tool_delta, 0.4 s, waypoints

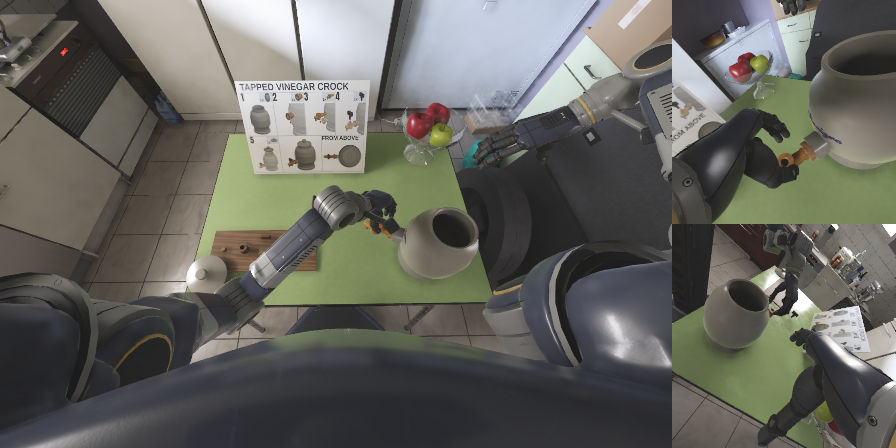R 423 431 371, -1 100 0, -100 0 -7, 96, tips 15 -29 113, 21 123 113, 4 124 114, -12 124 111, -29 119 90. L 132 562 284, 28 95 -11, -55 7 -83, 44, tips 15 -17 124, 24 -76 126, 7 -76 125, -10 -41 62, -22 -39 55. Base. Camera 692, 0 90 44, 100 0 0

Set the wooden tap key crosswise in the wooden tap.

R500500500t500500500i500500500m500500500r500500500l500501499 L428507473495486538499t500498500i500501500m500501500r500501503l500499503 B500500500
